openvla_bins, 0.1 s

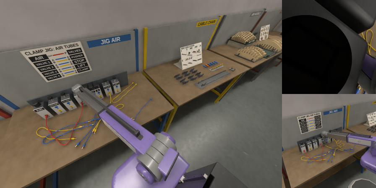R -535 99 1005, -51 69 51, 77 10 63, 0, tips 16 37 103, 19 59 105, 7 33 70, -8 29 64, -17 31 56. Base. Camera 838, 0 -68 -73

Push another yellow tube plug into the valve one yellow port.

128 128 128 128 128 128 0 128 128 128 128 128 128 128 128 128 128 128 128 128 128 128 128 128 128
